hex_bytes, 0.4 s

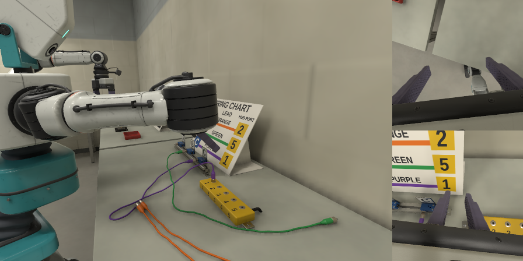R 55 230 737, 60 71 37, 37 17 -91, 34. L -451 145 1056, 0 100 0, 77 0 -63, 128. Base. Camera 363, -1 23 97, 100 2 0

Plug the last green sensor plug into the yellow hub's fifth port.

992C6888079C8577E0BBB800800800800800800000800800800
